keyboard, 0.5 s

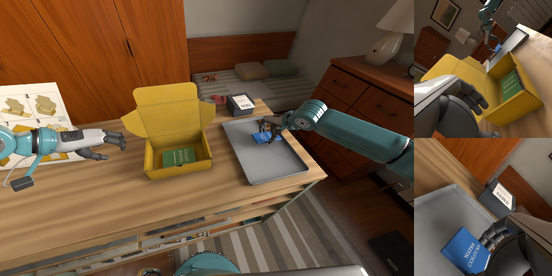R 258 465 431, 0 100 0, -23 0 97, 52, tips 15 13 124, 21 79 125, 4 79 125. L -295 369 272, 12 95 28, -82 26 -50, 42, tips 15 -18 124, 21 -75 125, 4 -75 125. Base. Head -4 48. Camera 1332, 0 74 67, 100 0 0

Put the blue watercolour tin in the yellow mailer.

R> a52 r48 s27 x15
